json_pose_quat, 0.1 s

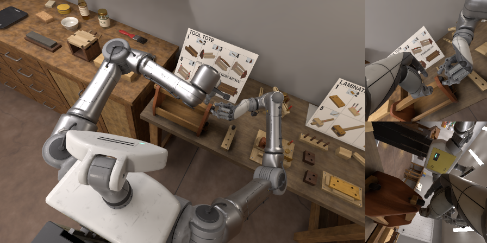R 603 -110 1060, 3 96 -27, -99 6 10, 18, tips 15 27 134, 16 75 135, 7 47 80, -11 43 71. L 581 -72 1134, 0 0 -100, -100 1 0, 18, tips 15 -27 134, 17 -75 136, 7 -47 80, -11 -44 71. Base. Camera -10 -150 1815, 52 16 -84, 43 -90 10
{"right": {"position": [0.603, -0.110, 1.060], "rotation": [0.413, -0.524, 0.601, 0.441], "gripper": 0.018, "thumb": [0.015, 0.027, 0.134], "index": [0.016, 0.075, 0.135], "middle": [0.007, 0.047, 0.080], "ring": [-0.011, 0.043, 0.071]}, "left": {"position": [0.581, -0.072, 1.134], "rotation": [0.001, -0.704, 0.711, 0.000], "gripper": 0.018, "thumb": [0.015, -0.027, 0.134], "index": [0.017, -0.075, 0.136], "middle": [0.007, -0.047, 0.080], "ring": [-0.011, -0.044, 0.071]}, "base": [0.000, 0.000, 0.000]}

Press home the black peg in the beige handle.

{"right": {"position": [0.602, -0.130, 1.060], "rotation": [0.414, -0.522, 0.602, 0.440], "thumb": [0.015, 0.026, 0.134], "index": [0.016, 0.074, 0.135]}, "left": {"position": [0.581, -0.073, 1.134], "index": [0.017, -0.074, 0.136]}}
